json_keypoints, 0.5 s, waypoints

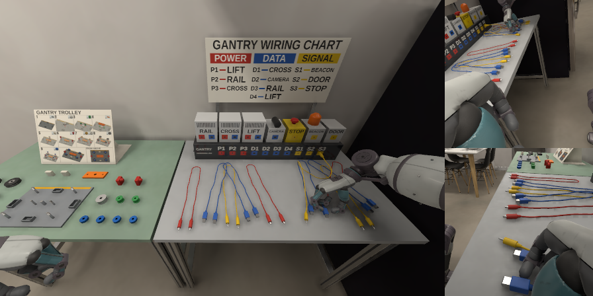R 560 -432 5, -46 10 -88, 22 98 -1, 14, tips 24 34 134, 26 82 135, 9 54 93. L 296 413 143, -22 -13 -97, -51 86 0, 11, tips 24 -36 133, 26 -81 135, 8 -54 93. Base. Head 0 37. Camera 204 0 606, 80 0 -60, 0 -100 0
{"right": {"points": [614.9, -443.5, 110.8, 555.9, -448.5, 5.1, 563.3, -415.3, 4.8], "thumb": [24.0, 33.8, 133.6], "index": [26.0, 81.9, 135.4], "middle": [8.5, 54.5, 92.7]}, "left": {"points": [322.6, 428.5, 258.7, 287.9, 426.5, 142.8, 303.9, 399.4, 142.7], "thumb": [24.2, -35.7, 133.3], "index": [26.1, -80.9, 135.1], "middle": [8.5, -54.2, 93.4]}, "base": [0.0, 0.0, 0.000], "head": [0.000, 0.647]}

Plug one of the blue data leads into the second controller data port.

{"right": {"points": [613.7, -448.9, 103.0, 554.6, -454.0, -2.7, 562.1, -420.7, -2.9], "thumb": [23.9, 34.1, 133.2], "index": [25.1, 82.8, 135.2], "middle": [8.5, 54.2, 92.5]}, "left": {"points": [322.2, 428.5, 258.5, 287.6, 426.4, 142.6, 303.5, 399.5, 142.5], "thumb": [24.1, -35.8, 133.3], "index": [25.7, -80.4, 135.3], "middle": [8.4, -54.3, 93.8]}, "base": [-0.1, 0.0, 0.000], "head": [-0.003, 0.647]}
